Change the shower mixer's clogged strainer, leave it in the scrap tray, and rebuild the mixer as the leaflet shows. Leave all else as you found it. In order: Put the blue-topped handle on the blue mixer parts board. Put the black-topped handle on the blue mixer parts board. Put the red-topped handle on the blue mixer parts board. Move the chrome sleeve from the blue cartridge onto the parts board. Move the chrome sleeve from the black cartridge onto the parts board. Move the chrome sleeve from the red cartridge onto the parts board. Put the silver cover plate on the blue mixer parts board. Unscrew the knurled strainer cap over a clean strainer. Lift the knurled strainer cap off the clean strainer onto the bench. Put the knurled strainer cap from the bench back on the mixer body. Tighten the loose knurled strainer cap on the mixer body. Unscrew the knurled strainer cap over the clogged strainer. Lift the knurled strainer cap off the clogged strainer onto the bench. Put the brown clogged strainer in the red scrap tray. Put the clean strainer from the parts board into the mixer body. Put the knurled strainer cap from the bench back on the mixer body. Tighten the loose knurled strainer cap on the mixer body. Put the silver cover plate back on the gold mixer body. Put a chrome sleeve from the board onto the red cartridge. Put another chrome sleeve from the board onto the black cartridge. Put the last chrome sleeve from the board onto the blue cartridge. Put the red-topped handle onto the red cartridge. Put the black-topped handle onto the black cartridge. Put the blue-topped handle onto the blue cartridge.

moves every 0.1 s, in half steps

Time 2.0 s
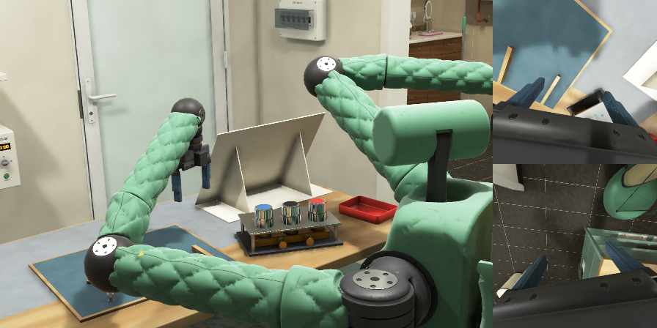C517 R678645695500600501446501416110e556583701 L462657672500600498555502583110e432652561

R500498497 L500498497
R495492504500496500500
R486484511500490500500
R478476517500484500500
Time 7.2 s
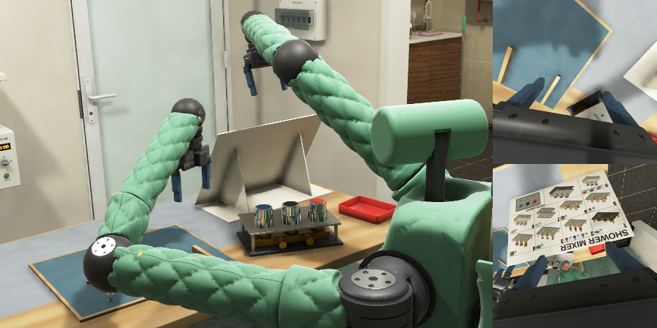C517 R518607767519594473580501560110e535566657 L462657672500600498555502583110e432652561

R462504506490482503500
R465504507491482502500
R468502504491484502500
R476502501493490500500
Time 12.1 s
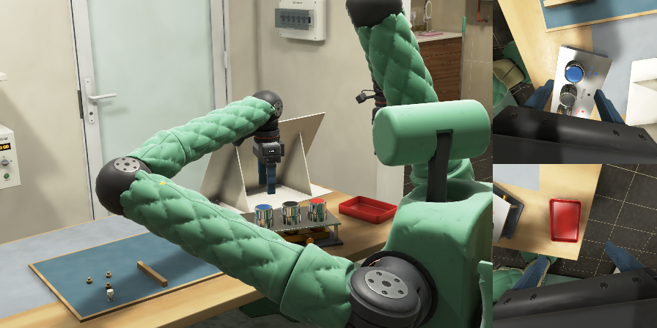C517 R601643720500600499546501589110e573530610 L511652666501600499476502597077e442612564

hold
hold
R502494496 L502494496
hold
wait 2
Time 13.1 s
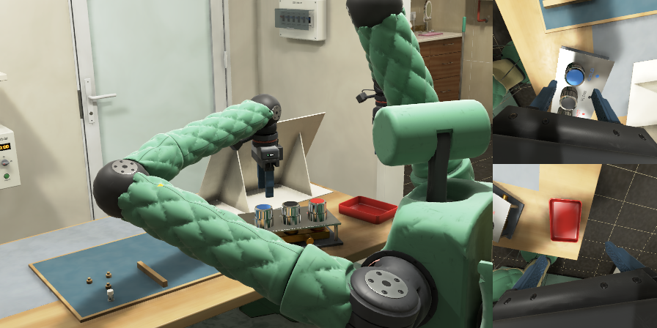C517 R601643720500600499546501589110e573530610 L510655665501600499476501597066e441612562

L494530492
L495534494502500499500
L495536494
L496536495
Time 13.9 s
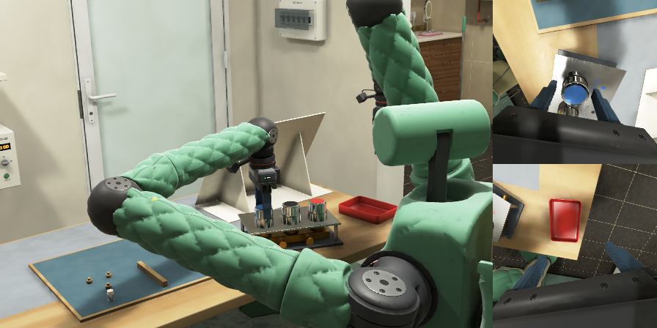C517 R601643720500600499546501589110e573530610 L509669664502600500476501597066e437621561

L500508497
hold
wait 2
L500498497500500500460
L500498497500500500460
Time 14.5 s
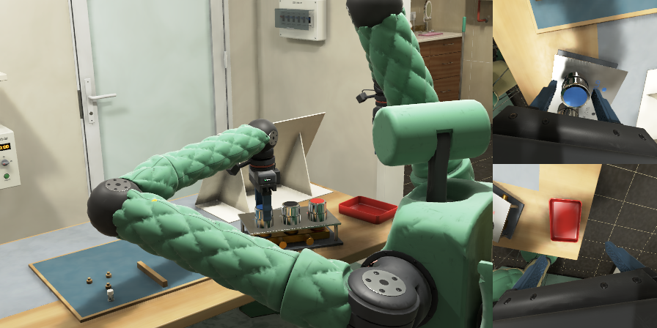C517 R601643720500600499546501589110e573530610 L509670664502600500476501597066e437622561

L502498499500500500460
L502496499500500500460
L500496497500500500490
R502496496 L500496497500500500490
L500496497500500500490
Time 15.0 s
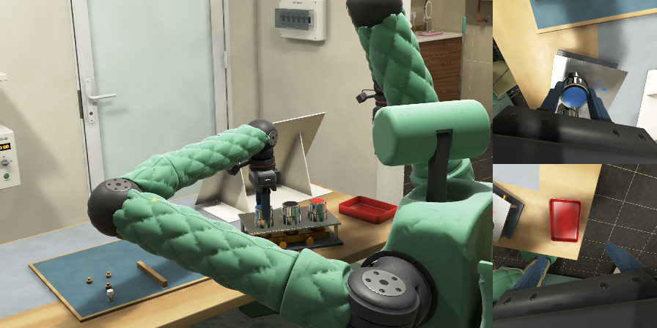C517 R601643720500600499546501589110e573530610 L509670664502600499476502597046e437622561

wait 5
L502494496
L502492496
L502490496
L502488496
L500486497
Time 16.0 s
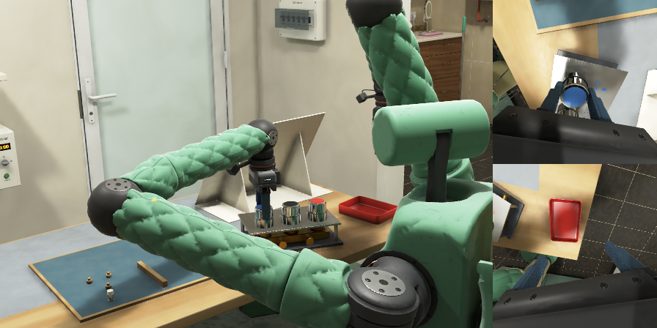C517 R601643720500600499546501589110e573530610 L509670664502600499476501597046e437622561

L500488497
L500494497
L500494497
L500492497
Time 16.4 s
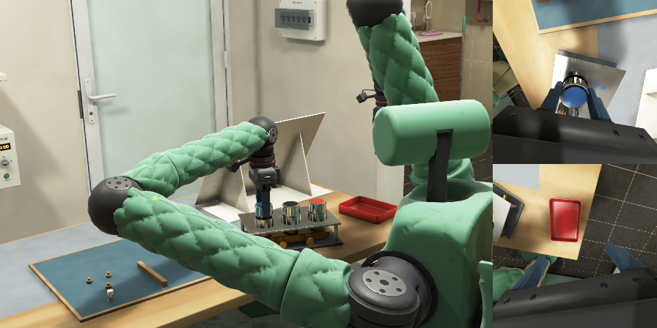C517 R601643720500600499546501589110e573530610 L509668664502600499476502597046e437621561

hold
hold
hold
L500484497
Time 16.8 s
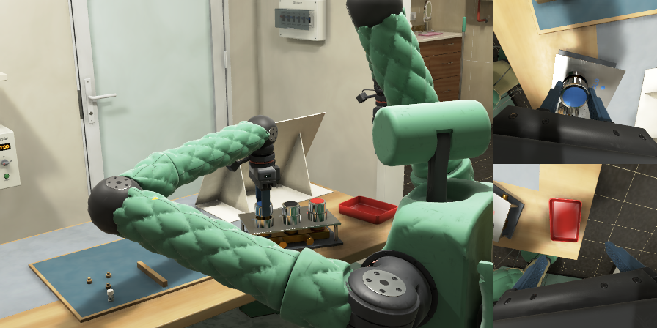C517 R601643720500600499546501589110e573530610 L509668664502600499476502597046e437621561

L500468497
L499452498e506478498
L496446501
L478446504
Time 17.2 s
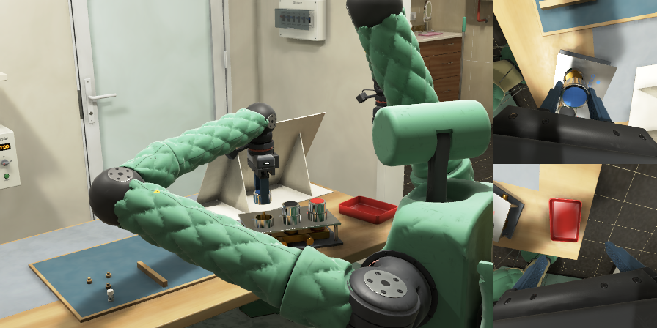C517 R601643720500600499546501589110e573530610 L508658664502600499476501597046e439616561

L458458504
L436478509
L421496512
L415512517
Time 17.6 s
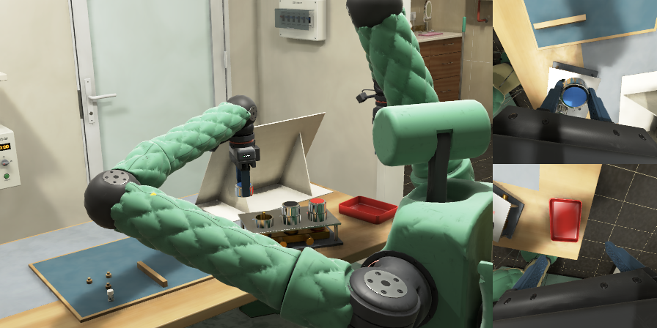C517 R601643720500600499546501589110e573530610 L494655667502600499476502597046e437616557

L413516519
L409518517e487524487
L407516516
L407514516
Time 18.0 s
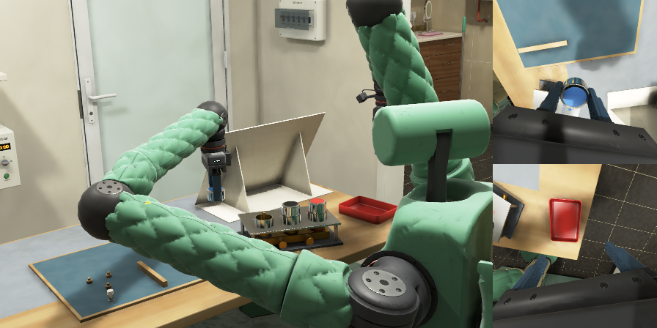C517 R601643720500600499546501589110e573530610 L475660671502600499476502597046e434620554

L407516516
L408522515
L417530513e494524499
L430540511500500503500
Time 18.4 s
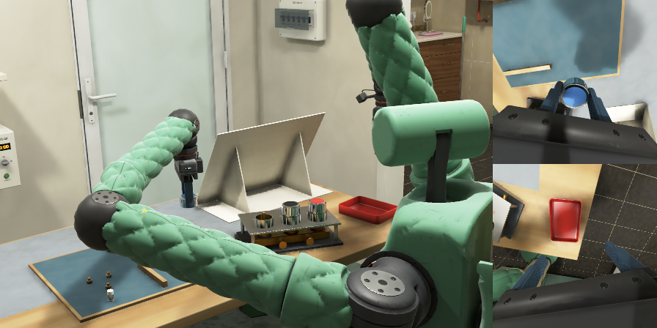C517 R601643720500600499546501589110e573530610 L456666675502600499476502597046e433625552

L442552509
L459562506501500502500
L474564502
L490560500
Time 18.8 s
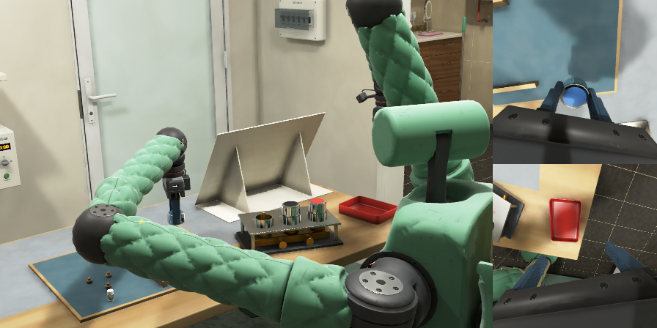C517 R601643720500600499546501589110e573530610 L448679676502600499476502597046e431632552

L499554498e496532505
L502544496
L502534496
L500516497
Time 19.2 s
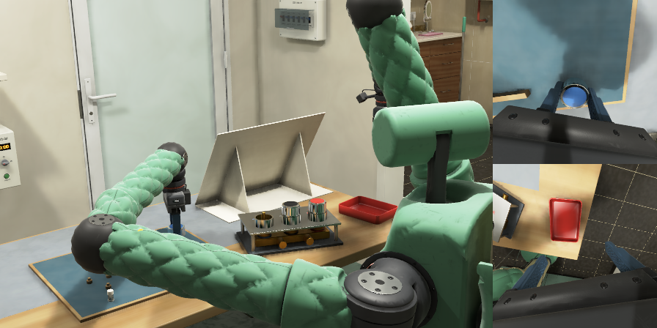C517 R601642720500600499546501589110e573531610 L448688676501600499476501597046e430637551

L500504497
hold
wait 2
L500500497
L502502499
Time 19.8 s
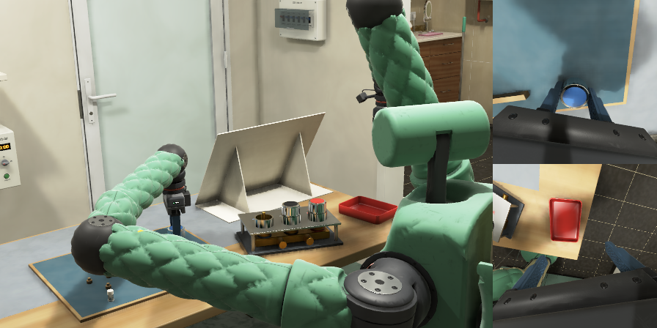C517 R601643720500600499546501589110e573531610 L448689676501600499476501597046e430638551

L502504499
L502502499
L500502497
L500502497
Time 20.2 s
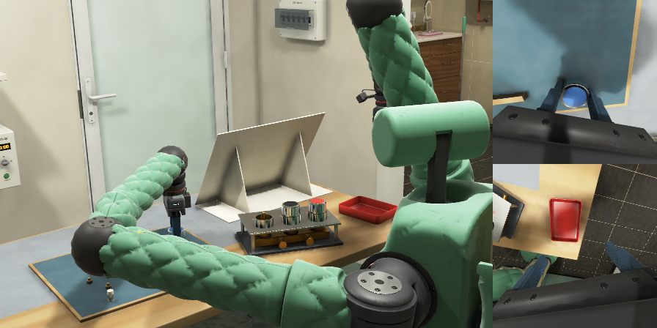C517 R601643720500600499546501589110e573531610 L448690676501600499476502597046e430638551

L500502497
L500502497
L500502497
L500496497
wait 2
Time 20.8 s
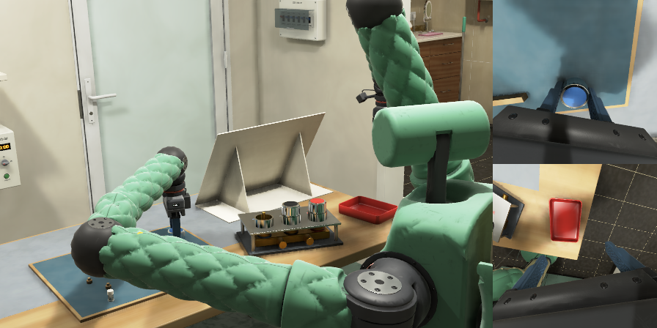C517 R601643720500600499546501589110e573531610 L448690676501600499476502597046e430639551

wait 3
L502498499
L502500499500500500520
hold
hold
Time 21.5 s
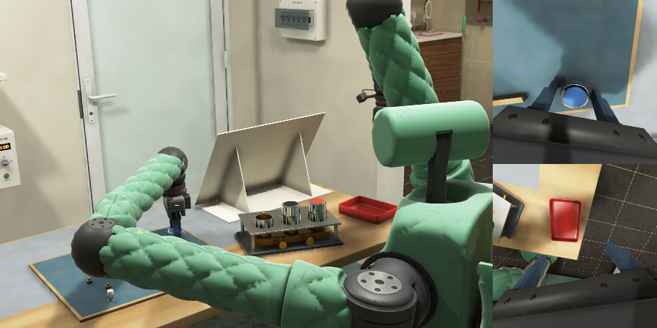C517 R601642720500600499546501589110e573531610 L448691676502600499476502597066e430639551

hold
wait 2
L500484497
L500472497
L500460500
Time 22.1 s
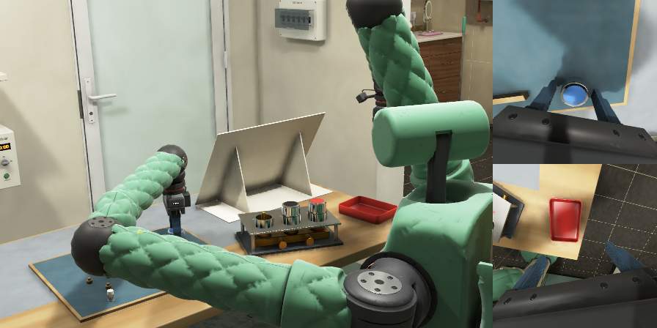C517 R601643720500600499546501589110e573531610 L448688676501600499476502597066e430638551

L500454500
L502444499
L504438499
L513434497e510470510
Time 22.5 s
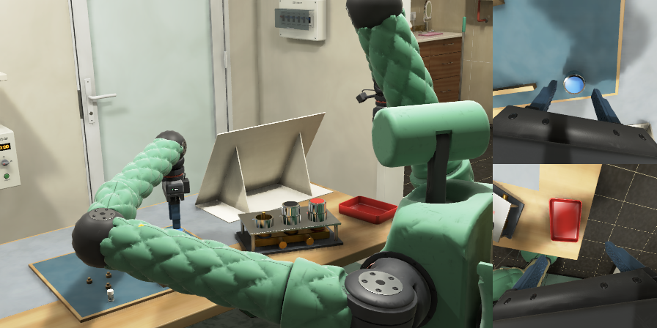C517 R601643720500600499546501589110e573531610 L448678676501600499476502597066e431633552

L523436497
L541436494
L558442491
L573454490
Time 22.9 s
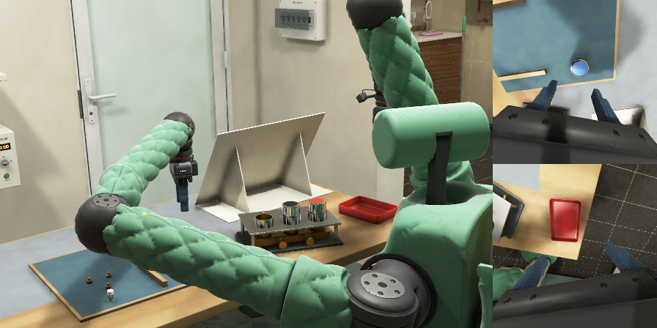C517 R601642720500600499546501589110e573531609 L456665675501600499476501597066e433626553

L581466491e509482516
L587474489
L593476487
L593478487
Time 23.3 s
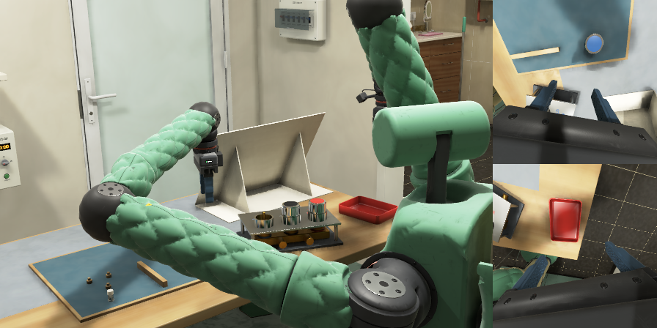C517 R601643720500600499546501589110e573531610 L473660674501600499476501597066e435621555

L592478485
L590478486e515482523
L591478488
L594476488
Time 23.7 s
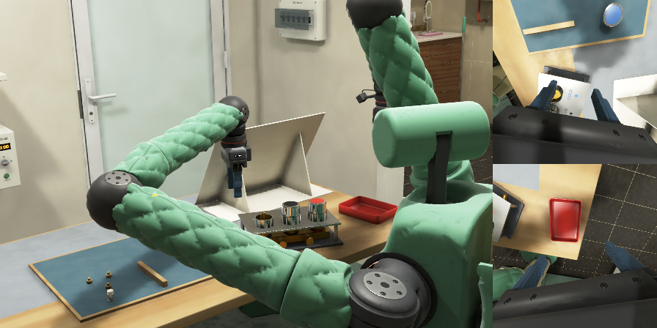C517 R601643720500600499546501589110e573531610 L493656671501600499476501597066e438617560

L590478489
L588478490
L588478490
L588484490
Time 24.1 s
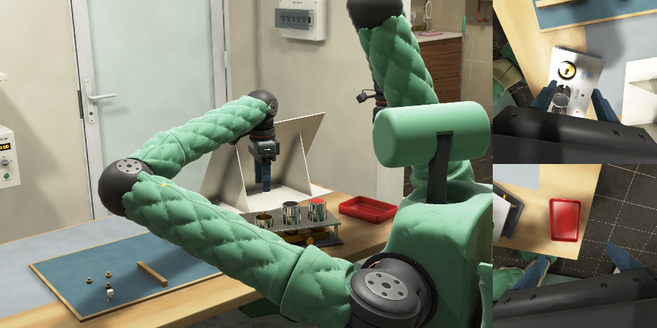C517 R601643720500600499546501589110e573531610 L511652670501600499476501597066e443612566

L583494490
L567518492e515500529
L547538492
L530552492
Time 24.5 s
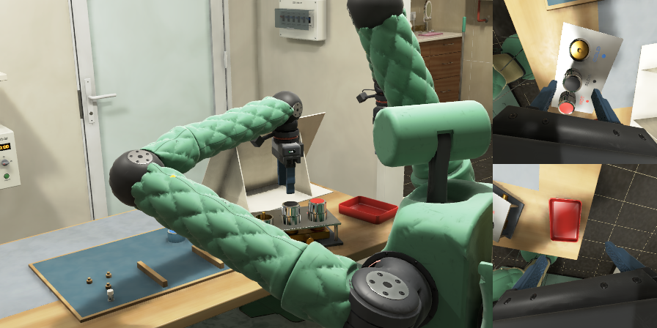C517 R601642720500600499546501589110e573531610 L525655668501600499476502597066e447611572

L514554495
L505550496
L502546496
L500536497
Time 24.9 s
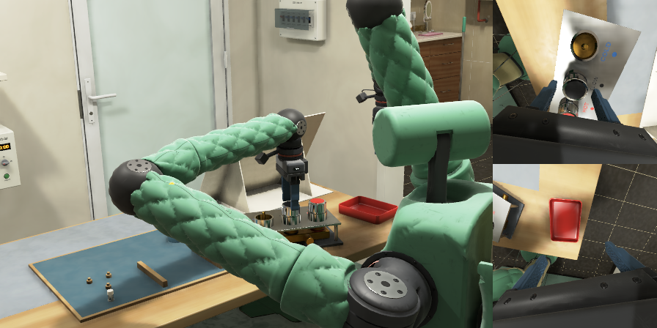C517 R601643720500600499546501589110e573531610 L527666668501600499476502597066e445616574

L500526497
L500514497
hold
hold
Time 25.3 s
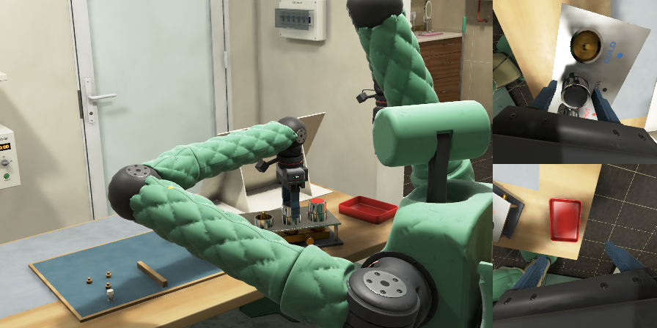C517 R601643720500600499546501589110e573531610 L527670668501600499476502597066e445619574

hold
L500498500
L501498502500500500460
L501498502500500500460
L502498499500500500460
